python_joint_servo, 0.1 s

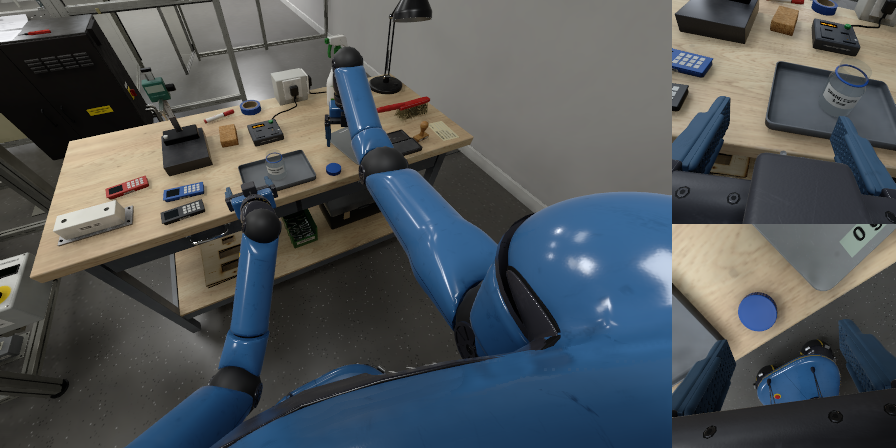R joints 12 68 43 0 -112 -168, 726 -348 122, 0 0 -100, -41 -91 0, 94. L joints -33 20 106 -34 -64 29, 656 -21 113, 94 0 -34, 0 -100 0, 94. Torso joints 557. Camera 98 -31 614, 55 -25 -80, -41 -91 0
right.servo_j([0.202, 1.195, 0.759, -0.001, -1.953, -2.926])
right.gripper.move(0.094)
left.servo_j([-0.573, 0.346, 1.858, -0.600, -1.124, 0.505])
left.gripper.move(0.094)
torso.move(0.557)

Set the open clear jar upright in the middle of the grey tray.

finish()
